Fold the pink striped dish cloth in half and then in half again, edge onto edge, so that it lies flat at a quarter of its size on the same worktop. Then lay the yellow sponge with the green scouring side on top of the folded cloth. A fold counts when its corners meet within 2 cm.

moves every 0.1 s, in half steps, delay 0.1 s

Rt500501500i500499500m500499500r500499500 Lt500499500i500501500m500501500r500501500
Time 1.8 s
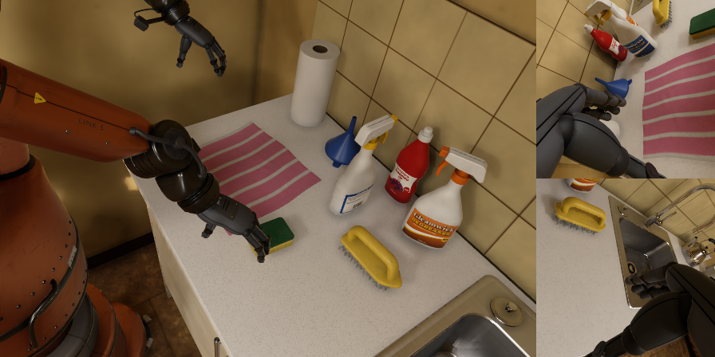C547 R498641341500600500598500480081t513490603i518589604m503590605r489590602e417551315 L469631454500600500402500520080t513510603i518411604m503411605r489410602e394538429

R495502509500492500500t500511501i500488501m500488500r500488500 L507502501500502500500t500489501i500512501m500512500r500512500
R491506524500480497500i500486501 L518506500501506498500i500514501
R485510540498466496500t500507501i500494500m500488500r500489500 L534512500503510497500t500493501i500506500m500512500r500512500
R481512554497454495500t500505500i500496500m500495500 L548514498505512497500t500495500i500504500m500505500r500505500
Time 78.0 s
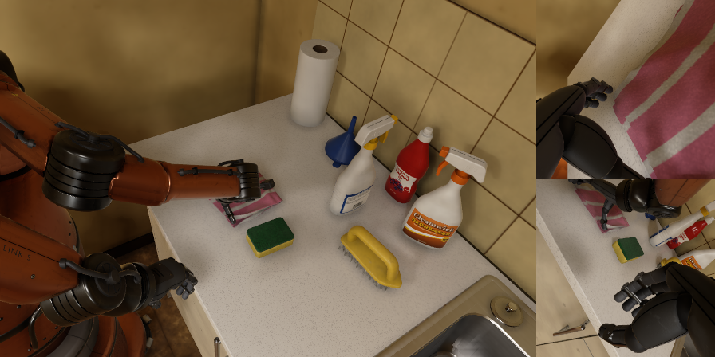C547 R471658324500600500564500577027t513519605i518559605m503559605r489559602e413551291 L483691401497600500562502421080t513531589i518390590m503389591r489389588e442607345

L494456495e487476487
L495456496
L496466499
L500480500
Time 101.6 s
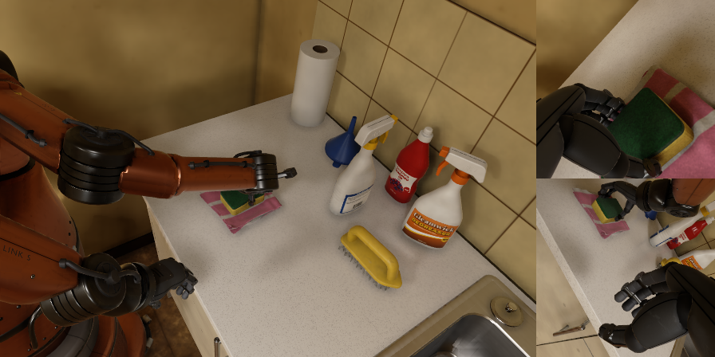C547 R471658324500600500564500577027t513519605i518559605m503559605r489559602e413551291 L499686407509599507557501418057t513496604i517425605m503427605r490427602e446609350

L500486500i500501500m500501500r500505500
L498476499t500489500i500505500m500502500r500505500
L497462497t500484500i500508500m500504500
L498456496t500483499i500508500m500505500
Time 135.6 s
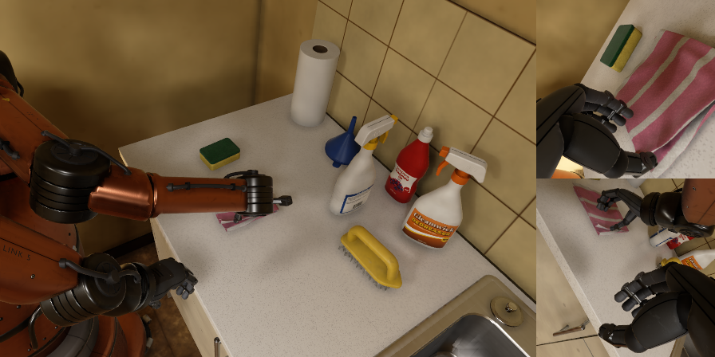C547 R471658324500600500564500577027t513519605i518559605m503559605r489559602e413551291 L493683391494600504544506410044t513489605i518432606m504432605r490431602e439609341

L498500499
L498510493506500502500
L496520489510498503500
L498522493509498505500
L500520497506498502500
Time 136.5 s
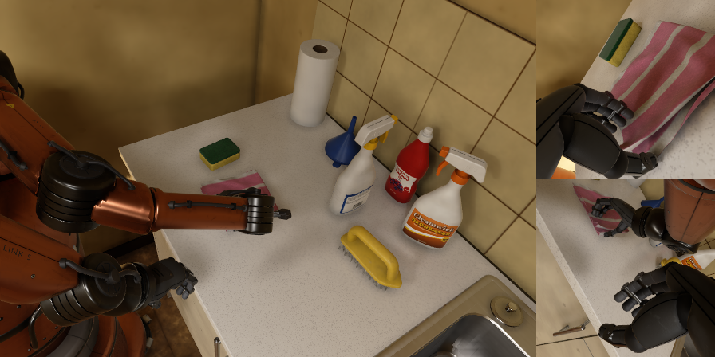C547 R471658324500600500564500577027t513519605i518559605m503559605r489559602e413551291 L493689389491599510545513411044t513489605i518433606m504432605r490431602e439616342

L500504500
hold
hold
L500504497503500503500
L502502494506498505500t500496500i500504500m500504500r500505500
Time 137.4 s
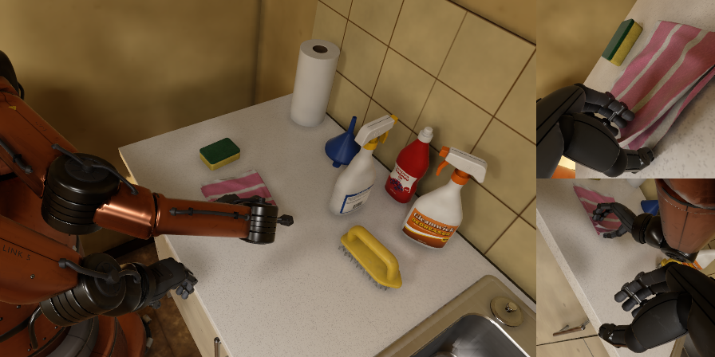C547 R471658324500600500564500577027t513519605i518559605m503559605r489559602e413551291 L494690387488598516545519413032t513481604i518438605m504435605r490438602e441620344

L505504491509500505500t501491498i500506499m500505499r500504500
L504502493507500504500t501492499i500506499m500505500r500504500
L504500493m500505500
L505498494t500495499i500504499m500504500r500503500
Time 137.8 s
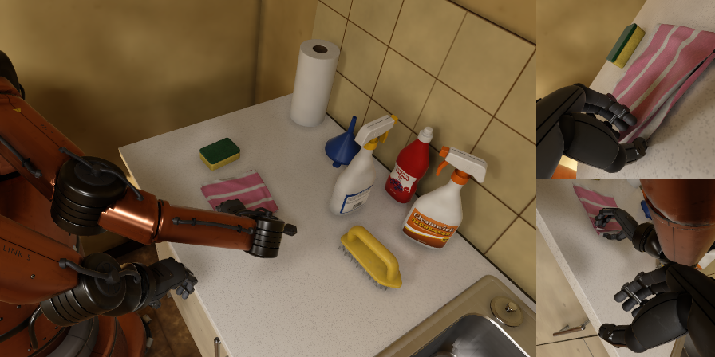C547 R471658324500600500564500577027t513519605i518559605m503559605r489559602e413551291 L495690385486597521544525414016t514471602i518445604m504441604r490443602e442622345

Lt500496499i500504500m500504500r500504500
Lt500496499i500504500m500504500r500504500
hold
Lt499511503i500495502m500499501r500497500
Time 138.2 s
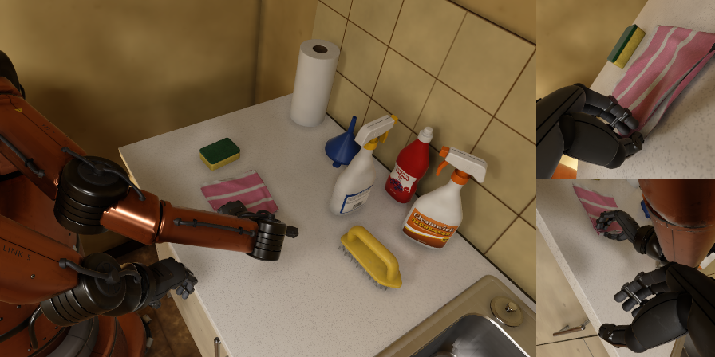C547 R471658324500600500564500577027t513519605i518559605m503559605r489559602e413551291 L495690385485597521544525414005t514466601i518450604m504446604r490447602e442623346

hold
L500492497t499510503
L500484497
L500478500
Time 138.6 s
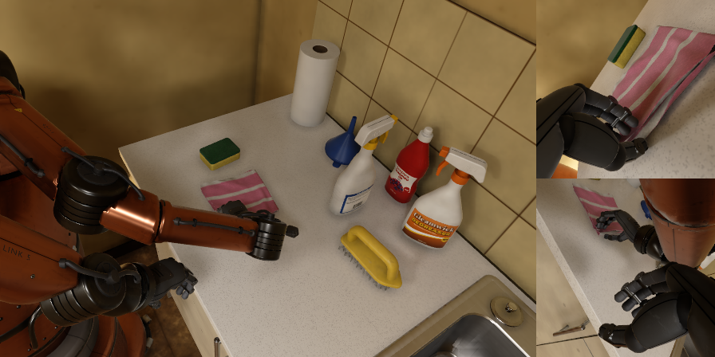C547 R471658324500600500564500577027t513519605i518559605m503559605r489559602e413551291 L496689384486597521544525414017t513475604i518445606m504445605r490444602e442622346

L497474503500498500500
L490476512493494499500
L481484526484490497500t500505500i500495500m500495500r500495500
L471488544475486495500t500517500i500483500m500483500r500483500
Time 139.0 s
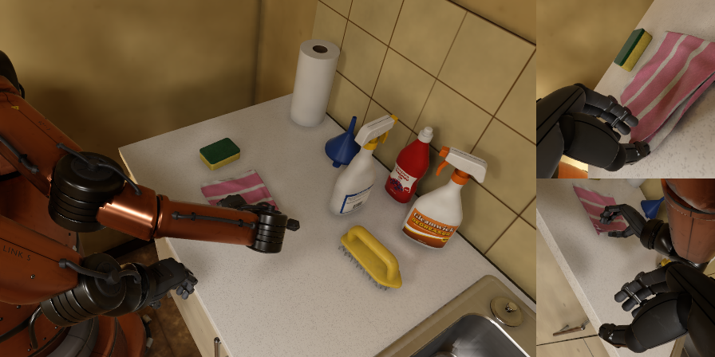C547 R471658324500600500564500577027t513519605i518559605m503559605r489559602e413551291 L494684386486598517547522414019t513477605i518445606m504445605r490444602e441616344

L464488553471482494500t500525500i500475500m500476500r500475500
L464488546475484495500
L472492531483488496500
L484494516490494497500
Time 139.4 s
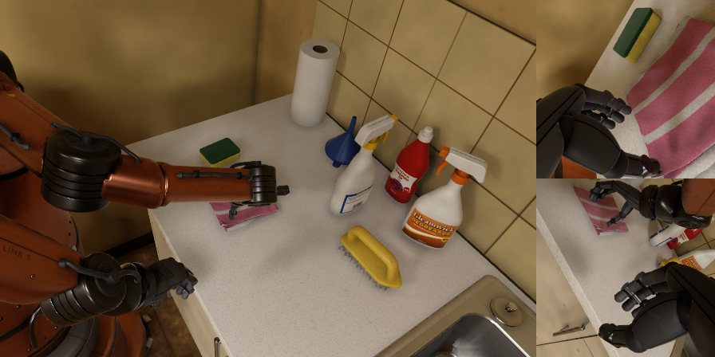C547 R471658324500600500564500577027t513519605i518559605m503559605r489559602e413551291 L488682395488599498556505418063t513498605i518422606m504423606r490422602e442607345

Lm500498500
hold
hold
L495514506500486500500
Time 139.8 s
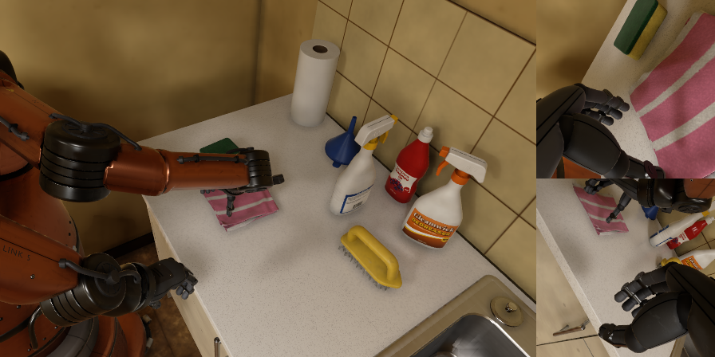C547 R471658324500600500564500577027t513519605i518559605m503559605r489559602e413551291 L486682396490599493558501419070t513502605i518419606m504419605r490419602e443604346

L488528508498472499500
L488530505497472497500
L490526500497478497500
L494520498497488497500
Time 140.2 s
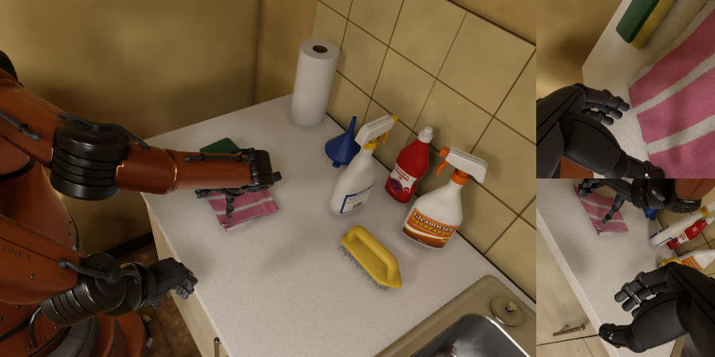C547 R471658324500600500564500577027t513519605i518559605m503559605r489559602e413551291 L484686397492599491570499429070t513502605i518419606m504419605r490419602e445606349

L496514499497498497500
L497510500
L500508500
hold
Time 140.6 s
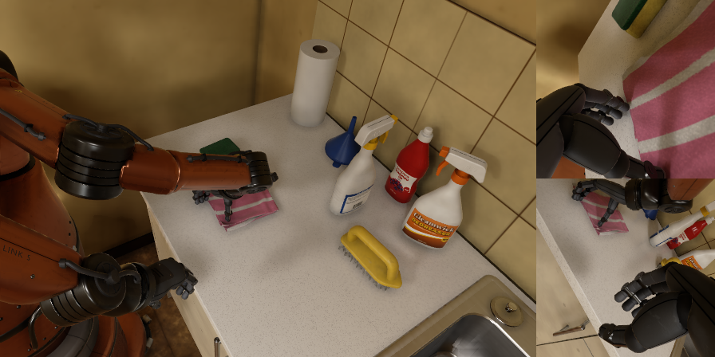C547 R471658324500600500564500577027t513519605i518559605m503559605r489559602e413551291 L484690397494599489573497432071t513502605i518419606m504419605r490419602e446607350

hold
hold
L500500500503500505500
L501498498507502511500
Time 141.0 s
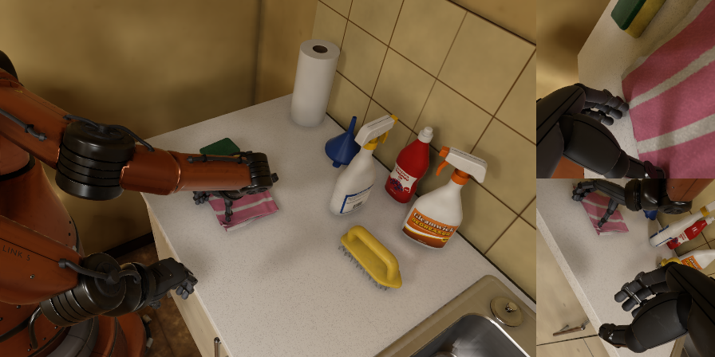C547 R471658324500600500564500577027t513519605i518559605m503559605r489559602e413551291 L484690397492599490573499432071t513502605i517419606m504419605r490419602e446608350

L501500498504504508500i500500499
L501502498499504502500
L498504499494502495500
L496508502491502490500
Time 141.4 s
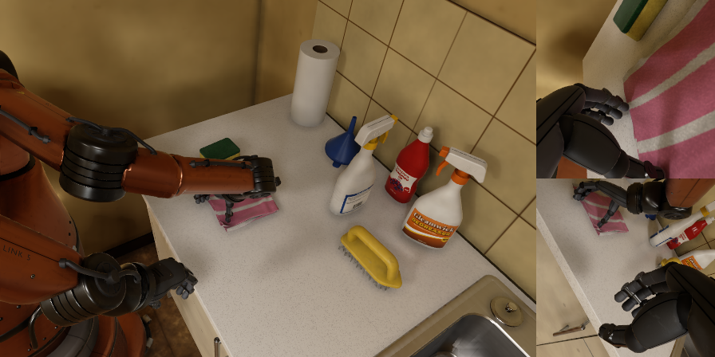C547 R471658324500600500564500577027t513519605i518559605m503559605r489559602e413551291 L484690397490599490572500430070t512502605i517419605m504419605r490419602e446608351

L496506502492500491500i500500501
hold
Li501500501
hold
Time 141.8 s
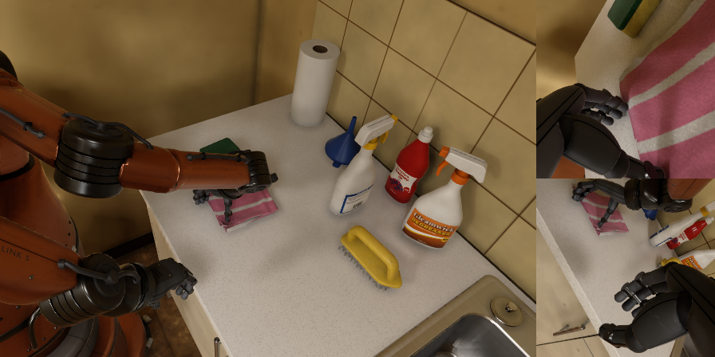C547 R471658324500600500564500577027t513519605i518559605m503559605r489559602e413551291 L484690397494599487572496430071t513502605i517419605m504419605r490419602e446606350

Lt500506499i502494500m500494500r500494500
L500508500t500508499i502492499m500491500r500491500
Li502490497r500493500
L499508502497500500500i502494497
hold
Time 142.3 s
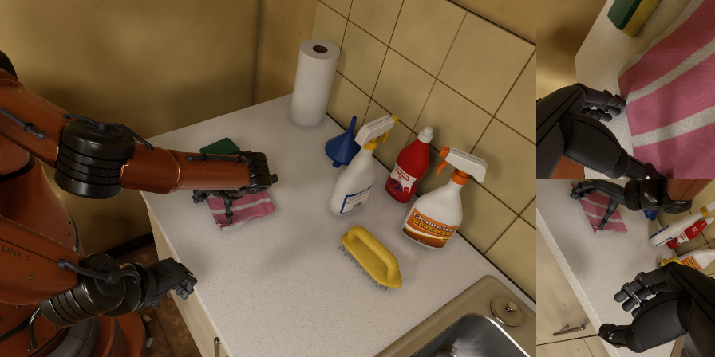C547 R471658324500600500564500577027t513519605i518559605m503559605r489559602e413551291 L484690397493599488572496430080t512510603i518410604m503411605r490410602e446607350

hold
L498496499
L498484499i501497499m500498500e495492493
L498474499m500499500
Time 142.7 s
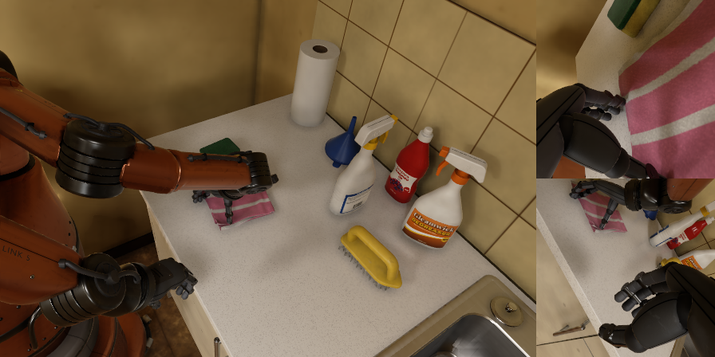C547 R471658324500600500564500577027t513519605i518559605m503559605r489559602e413551291 L484690397493599487572496430080t512510603i519410604m503410605r490410602e446606350

L497472497t500491501i499504501m500506500r500506500
L492478494502494504500t500484501i499513502m500512500r500512500
L489488491505488509500i499514502m500512500r500512500
L492500494t500488500i499513500m500512500r500512500
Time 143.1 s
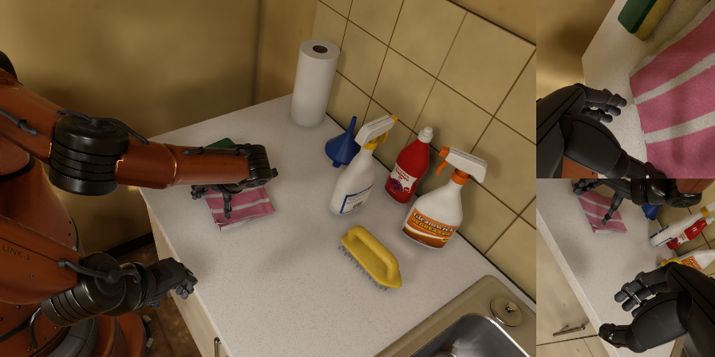C547 R471658324500600500564500577027t513519605i518559605m503559605r489559602e413551291 L483685396493599487573496432074t513502605i518415605m504416605r490416602e445604349

L496508499500498503500t500490500i500511500m500512500r500512500
Lt500494500i500511500m500511500r500510500
L499502502t500496500i500505500m500505500r500505500
Lt500501500i500501500r500503500
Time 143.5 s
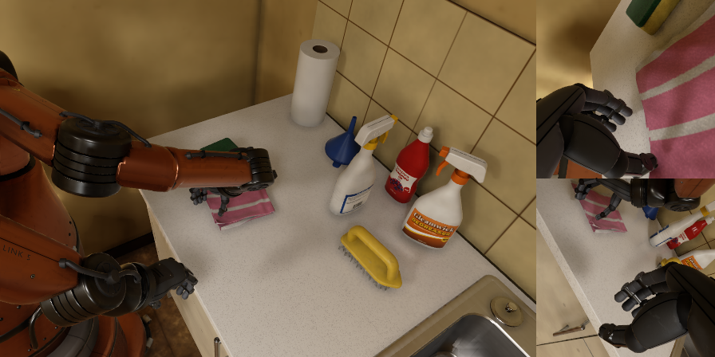C547 R471658324500600500564500577027t513519605i518559605m503559605r489559602e413551291 L481686395490599488575500434045t513489605i518431606m504431605r490431602e445605349

Lt500494500i500502500m500501500
Lt500499500m500502500
Lt500496500i500504500
L497500500t500501500i500501500
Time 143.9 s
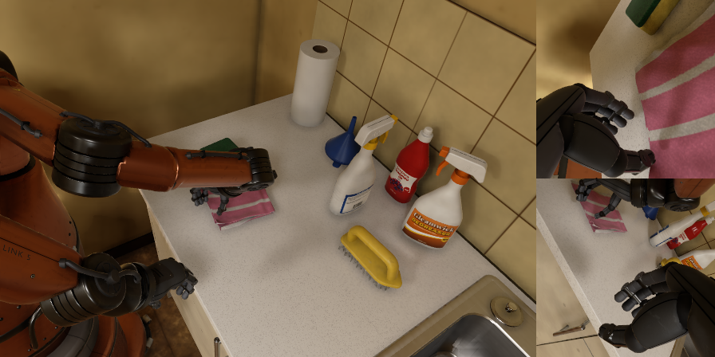C547 R471658324500600500564500577027t513519605i518559605m503559605r489559602e413551291 L481686395490599488575500434039t513486605i518435606m504434606r490434602e445605349

L496506499495496493500
L493510496490492487500
L494510498489494485500
L499510502490498487500
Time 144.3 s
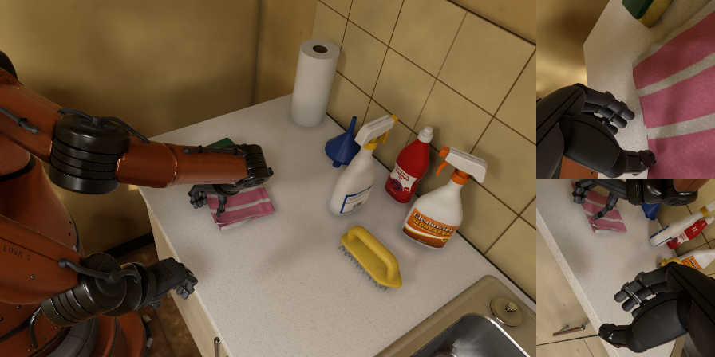C547 R471658324500600500564500577027t513519605i518559605m503559605r489559602e413551291 L481687395496599483577492437039t513486605i518435606m504434605r490434602e445603349

L503506503495506493500
L506504502498512499500
L506502505499518502500
L505500507502518501500
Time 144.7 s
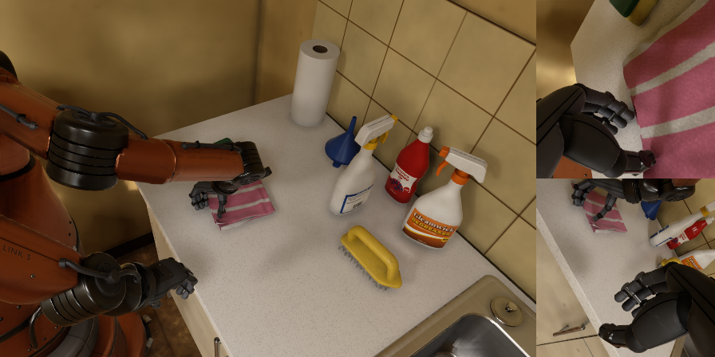C547 R471658324500600500564500577027t513519605i518559605m503559605r489559602e413551291 L482689395498598480572487432039t513486605i518435606m504434605r490434602e445602349

L505498504500512500500
L502498501500504500500
hold
hold
hold
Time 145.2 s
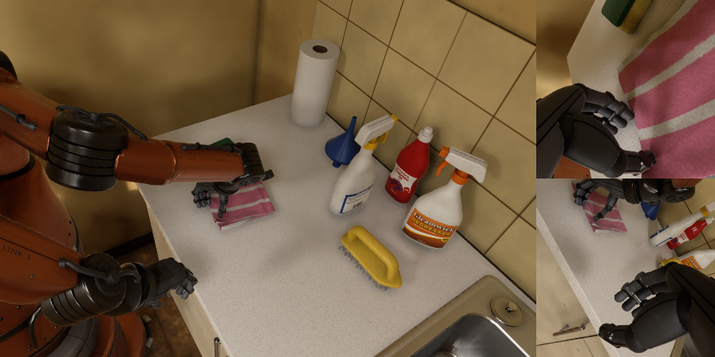C547 R471658324500600500564500577027t513519605i518559605m503559605r489559602e413551291 L482689396497598480568487428039t513486605i518435606m504434605r490434602e445602349

hold
L497504500
L497510500502500501500
L497512500511502509500
L498512499517502517500i500499500
L501512498514500514500
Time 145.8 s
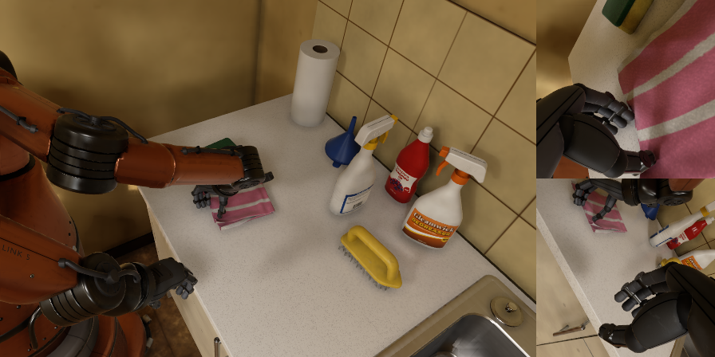C547 R471658324500600500564500577027t513519605i518559605m503559605r489559602e413551291 L482690396493599486568495427038t513487605i518437605m504434605r490434602e445606348

L501512498506500508500i500497500
hold
Li500498500
Lt502501500
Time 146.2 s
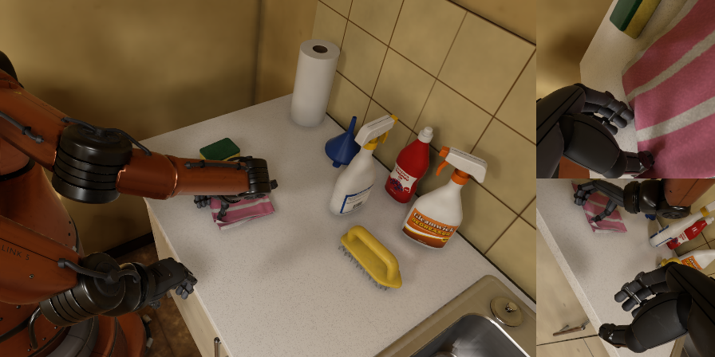C547 R471658324500600500564500577027t513519605i518559605m503559605r489559602e413551291 L482690396488599490568501427039t511486604i517434605m504434605r490434602e445608349

hold
L497512497503500503500t502505501i500496501m500497500r500496500
L498512496505502504500t503506501i500495500
L501512493505504507500t503509501i500493500m500494500r500494500
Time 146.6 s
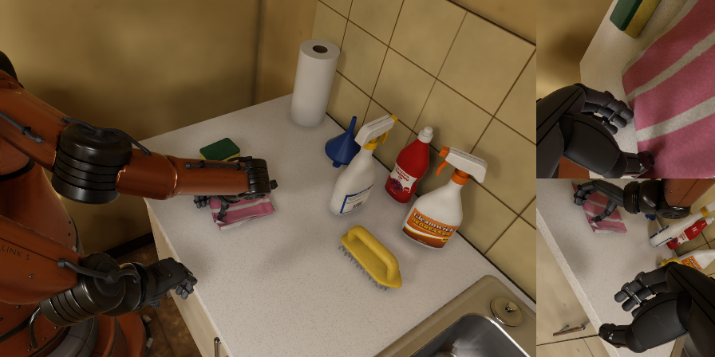C547 R471658324500600500564500577027t513519605i518559605m503559605r489559602e413551291 L482690396488599491568502427042t512486604i517431606m504432606r490431602e445608349

L503512490503506505500t503512501m500495500r500495500
L503514490503506503500t503513501i500498500
L502514491t503514500
L499514494500502503500
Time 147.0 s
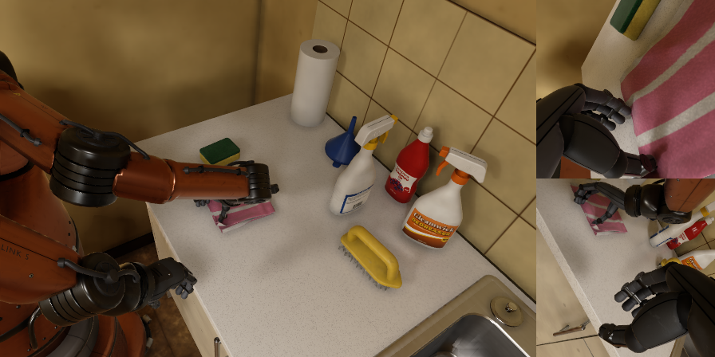C547 R471658324500600500564500577027t513519605i518559605m503559605r489559602e413551291 L483690395486599493565503424052t511491605i517427605m504428605r490427602e445609348

Lt504510499
Lt505508499
Lt503498500i500501500m500501500r500506500
Lt502490501i500504500m500503500
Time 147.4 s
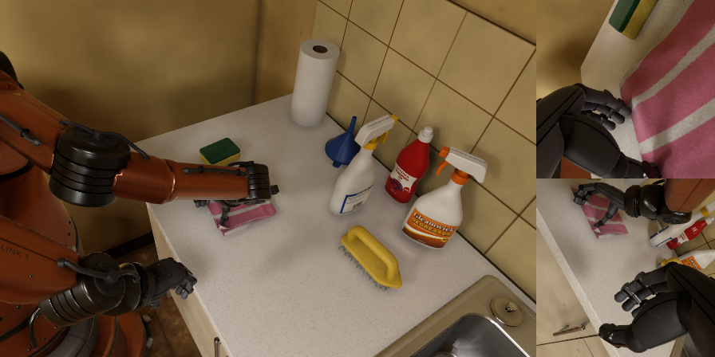C547 R471658324500600500564500577027t513519605i518559605m503559605r489559602e413551291 L483690395486599492565503424058t511498604i517427605m504428605r490427602e444609348

Lt502483500i500507500m500504499
L500512500503500503500t502486500m500504499r500503500
Lt502490500r500503500
Li500503500m500503500r500505500
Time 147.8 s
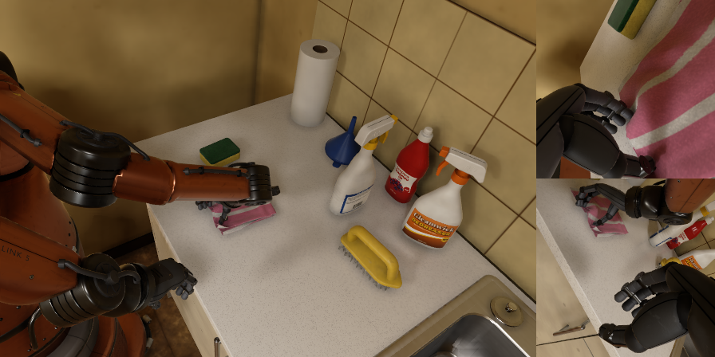C547 R471658324500600500564500577027t513519605i518559605m503559605r489559602e413551291 L483690394486599492564503424044t510489604i517433605m504432605r490433602e444609348

L496512502t503496500m500503500r500505500
Lt503497500
Lr500503500
Lm500501501
L496512502
